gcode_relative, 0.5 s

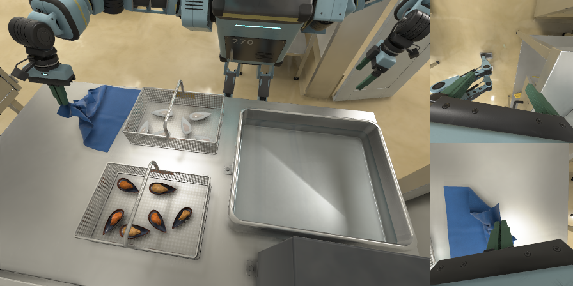R 588 -616 1006, 26 -10 -96, 14 -98 14, 2. L 265 419 955, -4 -21 -98, 98 -19 0, 110. Camera 987 -37 1514, -52 -9 -85, -15 99 -1

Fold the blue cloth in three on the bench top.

T1 G91 G1 X44.4 Y-64.6 Z-13.4 A-11.3 B-7.7 C-1.7 S5.3
